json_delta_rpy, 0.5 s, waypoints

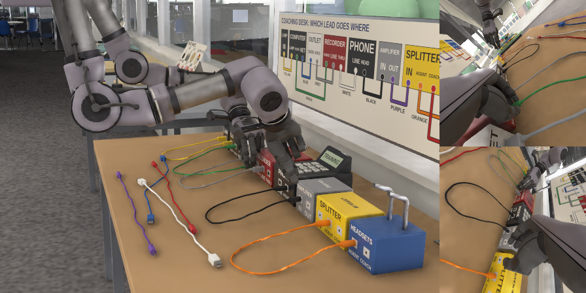R 503 -276 929, 40 -19 -90, 19 97 -12, 29, tips 15 25 124, 22 69 125, 5 69 125, -11 40 66, -27 38 60. L 499 114 842, 10 -22 -97, -8 97 -23, 6, tips 15 -36 124, 21 -58 126, 5 -58 125, -12 -42 56, -28 -39 51. Base. Camera 139 -1344 1291, 18 95 -26, 98 -19 0

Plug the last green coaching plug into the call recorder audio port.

{"right": {"position": {"x": 0.0, "y": -0.1, "z": 0.0}, "thumb": {"thumb_x": 0.1, "thumb_y": -0.2, "thumb_z": 0.0}, "index": {"index_x": -0.2, "index_y": 0.0, "index_z": 0.0}, "ring": {"ring_x": 0.1, "ring_y": 0.0, "ring_z": -0.1}, "little": {"little_x": -0.1, "little_y": 0.0, "little_z": 0.1}}, "left": {"position": {"x": 6.9, "y": 0.8, "z": 3.2}, "rotation": {"roll": 0.5, "pitch": -3.6, "yaw": 1.9}, "grip": 0.00, "thumb": {"thumb_x": 3.1, "thumb_y": -21.0, "thumb_z": -8.4}, "index": {"index_x": -1.0, "index_y": 12.2, "index_z": -4.4}, "middle": {"middle_x": 0.0, "middle_y": 9.0, "middle_z": -4.2}, "ring": {"ring_x": 0.2, "ring_y": 0.4, "ring_z": 0.7}, "little": {"little_x": 0.3, "little_y": 0.3, "little_z": 0.7}}, "base": {"forward": 0.0, "left": 0.1, "turn_left": 0.0}}
